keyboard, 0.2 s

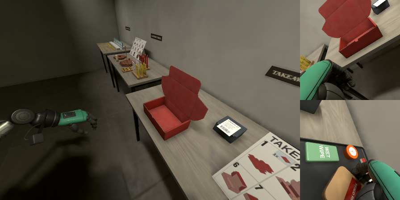R 704 558 179, 13 99 -4, 30 0 95, 68, tips 15 5 126, 21 88 126, 4 88 125, -13 89 122, -27 87 109. L -279 422 296, 13 99 11, -76 17 -62, 21, tips 15 -29 124, 21 -65 125, 4 -65 125, -13 -65 121, -27 -67 109. Base. Head -5 35. Camera 1365, 0 63 78, 100 -1 0

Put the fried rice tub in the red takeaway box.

R> r4 x15
